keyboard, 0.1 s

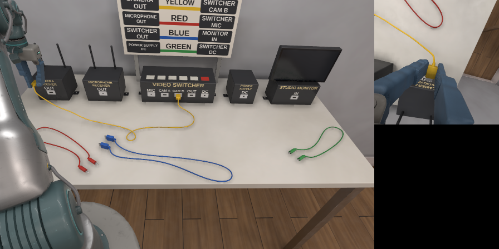R -566 503 740, -3 100 -6, -100 -4 -4, 19. Base. Camera 637, 4 68 73, 100 -5 0

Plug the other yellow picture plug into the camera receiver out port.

> f4 x19
